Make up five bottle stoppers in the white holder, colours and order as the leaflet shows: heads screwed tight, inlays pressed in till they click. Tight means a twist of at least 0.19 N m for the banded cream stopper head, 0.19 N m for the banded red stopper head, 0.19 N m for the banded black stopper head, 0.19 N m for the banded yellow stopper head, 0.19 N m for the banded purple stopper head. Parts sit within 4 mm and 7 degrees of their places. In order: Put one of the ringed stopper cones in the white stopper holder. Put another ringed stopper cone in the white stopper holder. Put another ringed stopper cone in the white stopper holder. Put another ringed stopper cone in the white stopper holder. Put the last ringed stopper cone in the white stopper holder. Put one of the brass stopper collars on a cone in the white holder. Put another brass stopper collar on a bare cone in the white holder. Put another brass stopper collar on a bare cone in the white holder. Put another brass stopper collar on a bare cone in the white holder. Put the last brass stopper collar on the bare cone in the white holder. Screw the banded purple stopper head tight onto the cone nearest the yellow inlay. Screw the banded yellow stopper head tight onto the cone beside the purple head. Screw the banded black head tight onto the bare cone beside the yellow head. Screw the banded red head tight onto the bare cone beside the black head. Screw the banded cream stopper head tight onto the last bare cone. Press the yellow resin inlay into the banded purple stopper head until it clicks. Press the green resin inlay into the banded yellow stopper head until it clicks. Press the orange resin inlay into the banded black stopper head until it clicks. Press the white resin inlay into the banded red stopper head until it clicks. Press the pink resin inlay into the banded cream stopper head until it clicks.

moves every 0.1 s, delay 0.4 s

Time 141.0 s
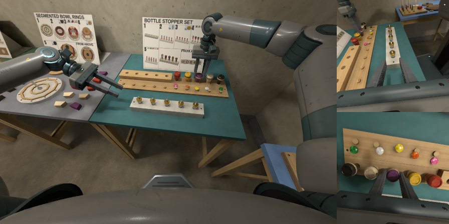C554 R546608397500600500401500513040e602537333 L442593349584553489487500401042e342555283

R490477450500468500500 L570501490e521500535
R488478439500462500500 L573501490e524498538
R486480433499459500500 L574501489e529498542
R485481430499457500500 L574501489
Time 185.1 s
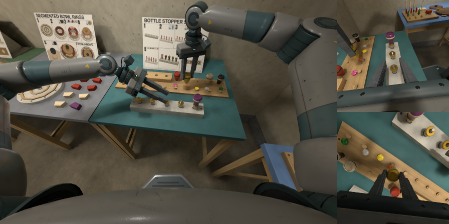C554 R524596379500600501407501464040e596534335 L498595342584553489487500401042e364553313

R485487435499455500500
R487491446498461500500e496495501
R490494458499469500500e494497502
R494496474499480500500
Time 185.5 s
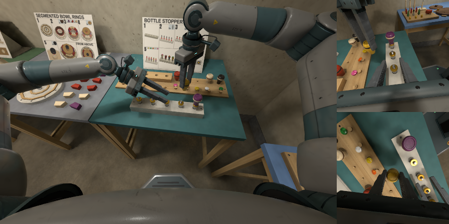C554 R518591355500600501439501421040e600531333 L498595342584553489487500401042e364553313

R497498485499489500500
hold
hold
hold
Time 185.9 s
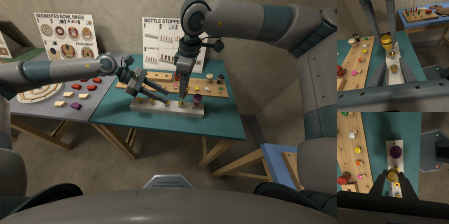C554 R515589342500600501469500405040e599529333 L498595342584553489487500401042e364553313

hold
R500503500
R500506501
R500509501
R500509500
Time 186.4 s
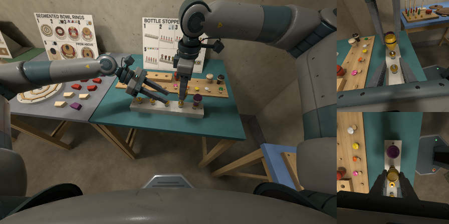C554 R514589340500600500475500403040e598530333 L498596342584553489487500401042e364553313

R500508499
R500507499
R500506499
R500505499
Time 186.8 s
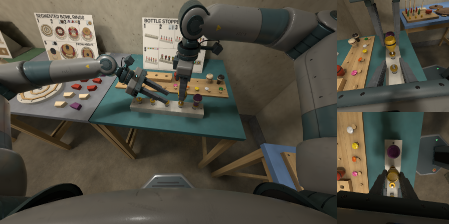C554 R514591340500600500475500403040e598531333 L498596342584553489487500401042e364553313

R501504499
R501502499
hold
hold
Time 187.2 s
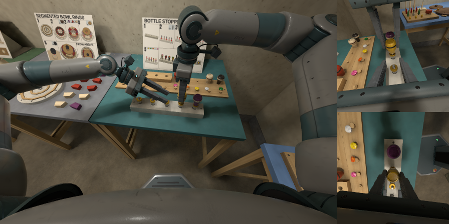C554 R514593340500600500475500403040e598533334 L498596342584553489487500401042e364553313

R501503499500523500500
R501504499501546500500e499495499
R501504499501566500500e500491498
R501504499500575500500e499490498
R501504499500578500500e501488497
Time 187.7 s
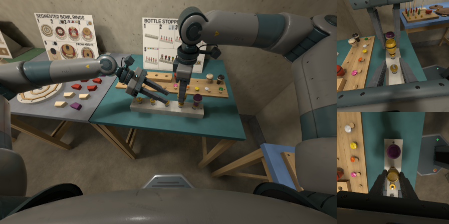C554 R514593340500600500472500404040e598533334 L498596342584553489487500401042e364553313

R501504499500579500500e500487497
R501504499500580500500
R501504499500582500500
R501504499500583500500e499488497
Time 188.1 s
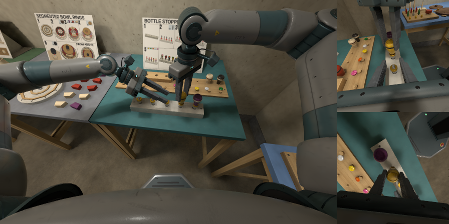C554 R514593340500600500422500438040e598530334 L498596342584553489487500401042e365553313

R501504499500584500500e499487497
R501504499500584500500e498487497
R501504499500584500500e499485496
R501504499500583500500e498485496
